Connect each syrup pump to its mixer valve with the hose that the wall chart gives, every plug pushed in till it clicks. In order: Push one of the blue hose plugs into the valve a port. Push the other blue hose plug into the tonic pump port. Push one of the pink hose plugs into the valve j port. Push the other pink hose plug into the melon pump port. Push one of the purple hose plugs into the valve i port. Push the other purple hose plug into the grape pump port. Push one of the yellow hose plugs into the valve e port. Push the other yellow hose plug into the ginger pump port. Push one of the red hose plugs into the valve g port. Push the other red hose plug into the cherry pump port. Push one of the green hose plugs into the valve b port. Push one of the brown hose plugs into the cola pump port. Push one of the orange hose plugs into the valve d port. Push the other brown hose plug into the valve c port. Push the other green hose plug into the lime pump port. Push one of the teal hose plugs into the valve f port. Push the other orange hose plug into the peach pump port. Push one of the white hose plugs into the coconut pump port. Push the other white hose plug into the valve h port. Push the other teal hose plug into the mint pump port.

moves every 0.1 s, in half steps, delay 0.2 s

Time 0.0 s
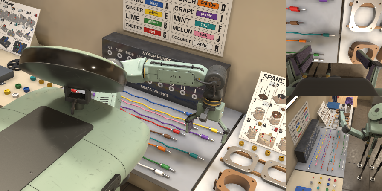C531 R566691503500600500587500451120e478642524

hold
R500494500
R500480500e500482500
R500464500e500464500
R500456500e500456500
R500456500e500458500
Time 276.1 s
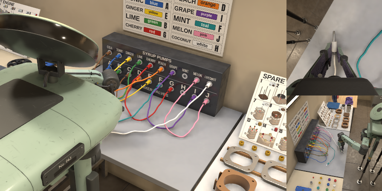C531 R460715543478598500498500600015e390649511

R533456517500536502500
R542462523500538502500
R549466527500538500500
R553468530500538500500
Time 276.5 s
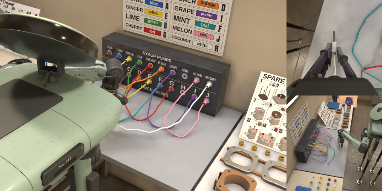C531 R467705547478597506525500597015e394646515

R553468530502538500500
R551468527502538500500
R549468527502538500500
R549470529500538500500
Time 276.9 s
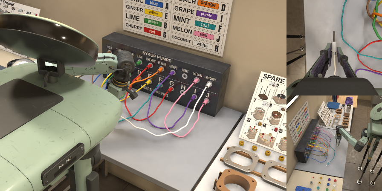C531 R478698553480597512552500585015e403645523

R551470529500538500500e538492522
R553468530502538500500
R551468527502536500500
R552468525500538500500
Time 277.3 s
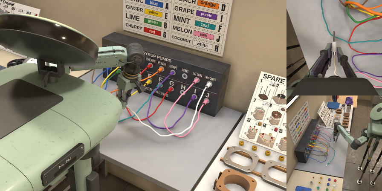C531 R490691559484597518575500566015e412644528

R553470528500538500500
R553470530502538498500
R551470527502538498500e538494514
R552468525502538500500e540492513
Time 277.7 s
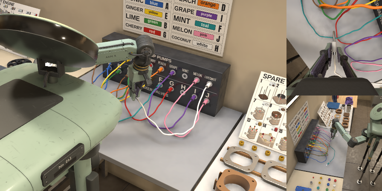C531 R502684565490597521591500542015e422644533

R553468528502538500500e542496515
R555472530502538498500e542498515
R555476530502538498500
R555480530502538500500
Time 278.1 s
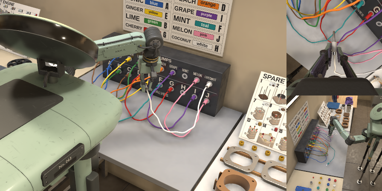C531 R513677572496597524599500514015e431643536

R557482531502538500500
R557486531502538498500
R557490531500538498500
R559496529500538498500e547504508
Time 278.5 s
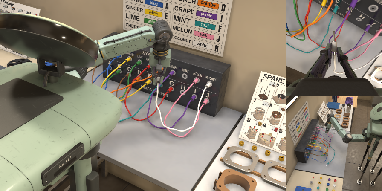C531 R526673578503597525599500485015e442644540

R559502531502536498500
R558510533502536498500
R551534531502532498500
R542560525502524500500
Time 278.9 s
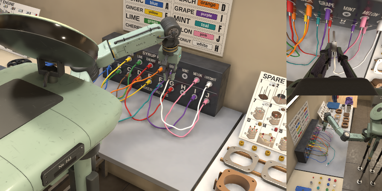C531 R539673585511597522591500458015e453646542

R524580520502512500500e505540513
R512590513e489542512
R504590509500500498500e483542511
R502584509
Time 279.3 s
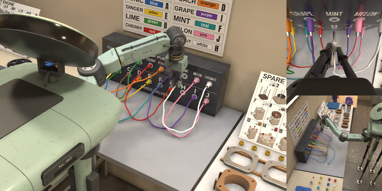C531 R545689589513597522585501448015e456655545

R501566506
R501546504
R502520500
hold
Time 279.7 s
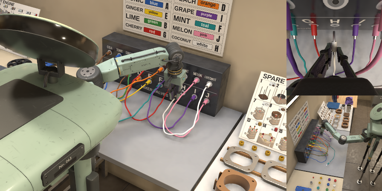C531 R546704591513597522585500448015e454662546

hold
hold
hold
hold
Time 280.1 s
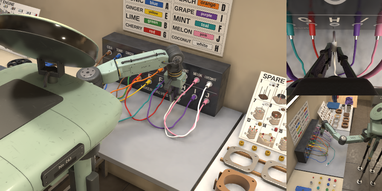C531 R546704591513597522585500448015e454663546

R500500500
R502500502
R505500507
R506500509
R508500510
R506500509
R506500509
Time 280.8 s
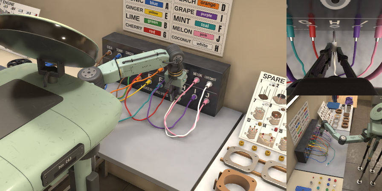C531 R547704592513597522585500448015e456663547

R507500508
R506500509
R506500509
R506500509
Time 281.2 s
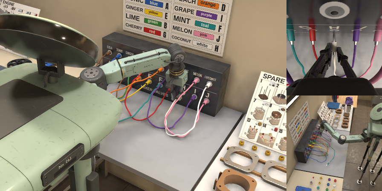C531 R548704594513597522585500448015e459663547

R506500509
R504500509
R506500509
R508500512
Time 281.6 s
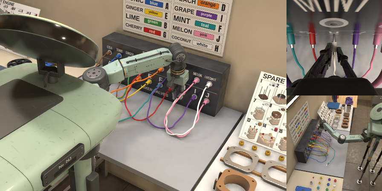C531 R549704596513597522585500448015e461663546

R507500514e507492497
R507500514
R507502514
R509502516
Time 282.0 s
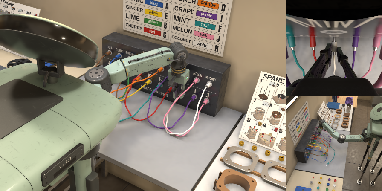C531 R550704598513597521585500448015e463662546

R511502517
R512502519
R512502519
R511502517
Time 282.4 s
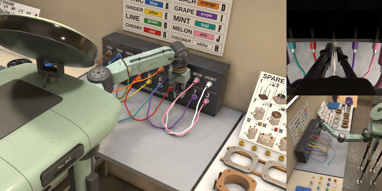C531 R551704600512597521585500448015e466663546

hold
hold
R503502505
R500502500503500497515
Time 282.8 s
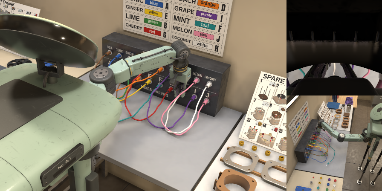C531 R552704601512597521585500448015e467663546

R500502500502500498513
R500502500
hold
R498494498
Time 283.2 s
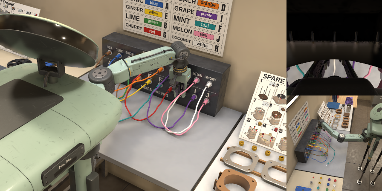C531 R552705601513597522585500448028e466663546

R498470498
R497442495
R494416491e506456489
R492398488e508444483
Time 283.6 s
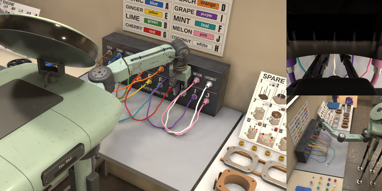C531 R552698600513597522585500448028e466660545

R482396488500498500500e503446484
R465404492500494500500e491452486
R433438500500486500500e457468493
R405474504498480500500e423484498
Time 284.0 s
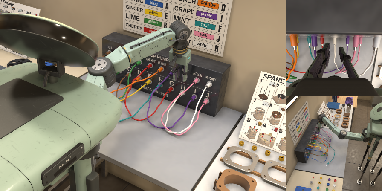C531 R547676598513597523586500450028e466648542

R390494505498478502500
R384500506498476502500
R389502505498478500500
R387502504498476502500e412500483
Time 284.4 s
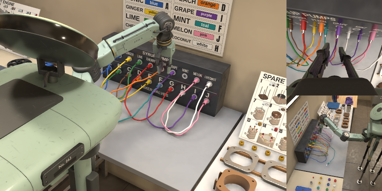C531 R525672599509597524593500464028e447647541

R386502506498476502500e417496478
R388502507498476502500e423500477
R392504506498478502500e429506477
R390506505498478502500e430506473
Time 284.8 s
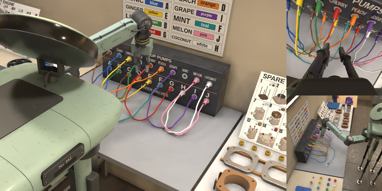C531 R500672600505597524598500481028e428647537

R390508505498476500500e433506471
R387514504498476500500e433510469
R390522505498476502500e439514469
R392528506498476502500e443516469
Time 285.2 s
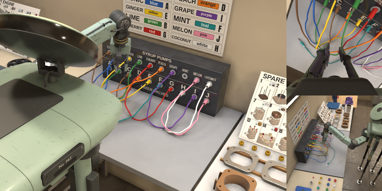C531 R476674601501597524600499499028e412649531

R394532506498476502500e446518468
R397534504498478500500e448520466
R396538506498478500500e452522467
R396538506500476502500e456522468
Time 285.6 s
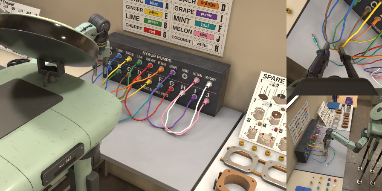C531 R452681602497597522599500517028e400653524

R399546505500474502500e460524469
R413554504498476500500e465528472
R442570502498476500500e473534482
R471580500500478500500e481538492
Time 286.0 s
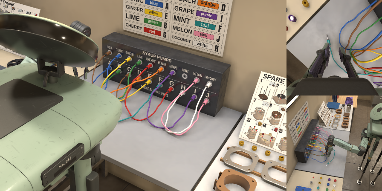C531 R431691604493598520594500535028e391659517

R492568500500488502500e489532496
R498546502500494500500
R500520500
R500506500
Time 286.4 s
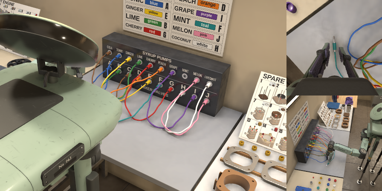C531 R427706604491598519589500545028e388666516

hold
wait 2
R506520489500494502500
R512538480500490502500
R512546484500494500500
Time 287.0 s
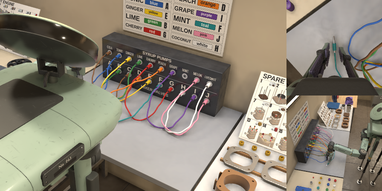C531 R427707604490598519589500546028e388667516

R508542493500496500500
R502536498500498500500e497510497
R500530500
R498520502
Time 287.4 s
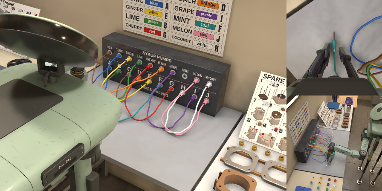C531 R429716601489598519587500550028e386671515

R500516500
R500508500
hold
R500502500500500500472
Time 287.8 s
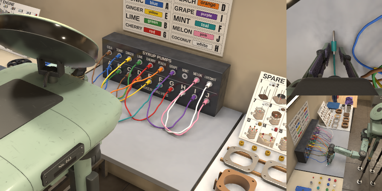C531 R429721601489598519587500550028e386673515

hold
hold
hold
hold
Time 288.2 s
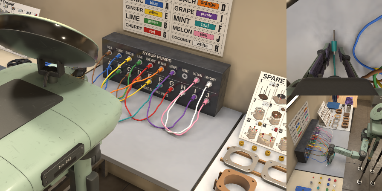C531 R429721601489598519587501550018e386673515

hold
hold
hold
hold
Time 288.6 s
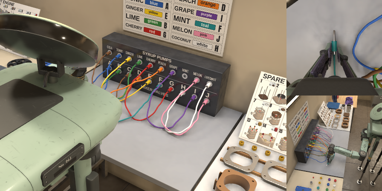C531 R429721601489598519587500550015e386673515

hold
R500502502
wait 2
R500474500500502500500
R500444500500506500500
R498414498500512500500e503460497
R502400498500520500500e507450497
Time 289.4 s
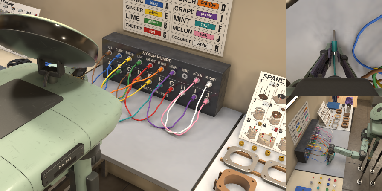C531 R429717601489598519587500548015e387670515

R516396499500524500500e514450503
R537404498500526500500e522454511
R566428496500526500500e530460521
R590448493500524500500
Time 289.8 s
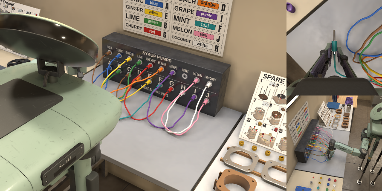C531 R431696601493598521594500535015e389660516

R600460491500524500500
R602466491500524500500
R604466492502524500500e548476533
R602466491500522500500e551476531
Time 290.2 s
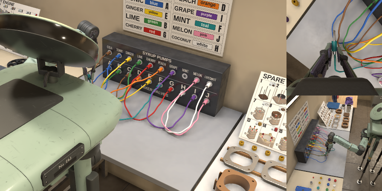C531 R451684599496598522599500516015e398655523

R602468491500522498500e554478532
R600472491500522498500e555482530
R604476492500524500500e563484532
R608480491500524500500e567484531
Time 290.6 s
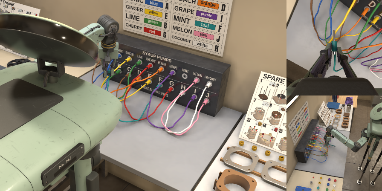C531 R474677597500597523600500499015e410649530

R604490492500524498500
R606494492502524498500
R608498491502522498500
R608498492500522500500e577494521
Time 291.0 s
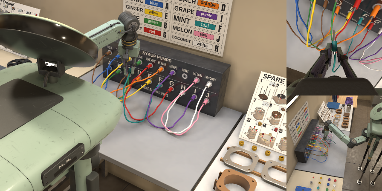C531 R497673595504597522598500480015e426647537

R608498492500524500500e580492517
R606498492502522498500e579496515
R610500491502524498500e583500512
R606504490502522498500e582504507
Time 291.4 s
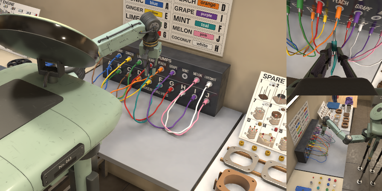C531 R521673593508597521593500464015e444646541

R594520491500520498500e572514507
R573538495500516498500e550520507
R541544501
R514536503
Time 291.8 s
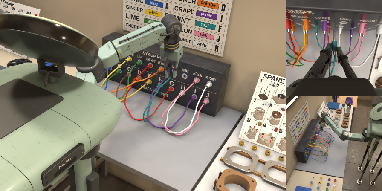C531 R543676591511597520586500449015e460648542

R502520502
hold
hold
hold
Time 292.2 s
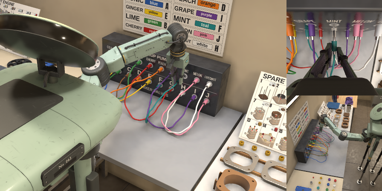C531 R546682591512597520585500448015e460651543

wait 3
R503500503
R507500508
R506500509
R504500509
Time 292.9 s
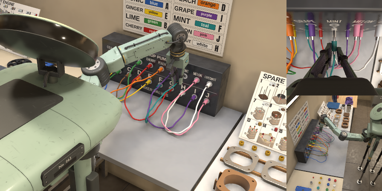C531 R547682592512597520585500448015e462651543

R506500509
R506500509
R506500509
R506500511
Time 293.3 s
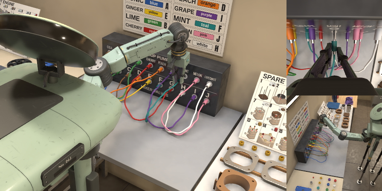C531 R548682594512597520585500448015e464651543

R506500509
R506500509
R506500509
R506500509
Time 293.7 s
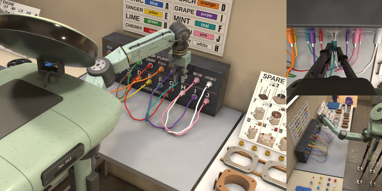C531 R549682596512597520585500448015e467652543

R508500512
R508502512
R508502512
R507502514
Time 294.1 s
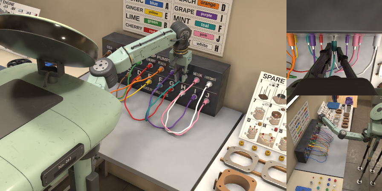C531 R550682598512597519585500448015e469652543

R509502516
R511502517
R511502517
R509502514
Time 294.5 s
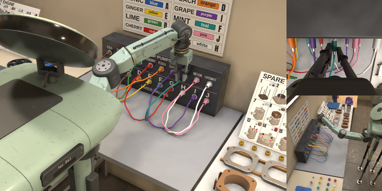C531 R551682599512597519585500448015e472652542

R508502512
hold
hold
R503502505
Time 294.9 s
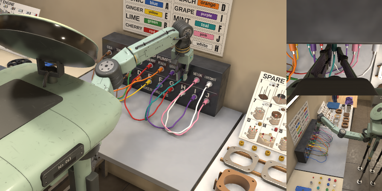C531 R552682600511598519585500448015e474652542

R500502500502500498514
R500502500502502498513
hold
hold
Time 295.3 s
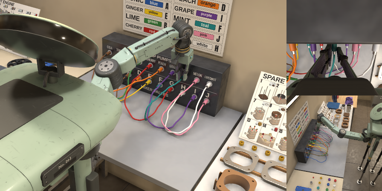C531 R552682600512597519585500448018e473652542

R500496498
R497476495e499480494
R493452486500498500540
R478444467500498500540
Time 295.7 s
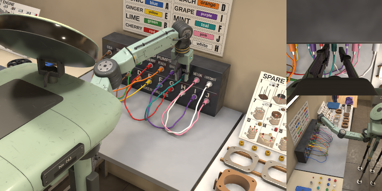C531 R552681600512597520585500447028e472650542

R468454448500500500540
R460472438500500500539
R458486430e426488501
R456494427e427488497
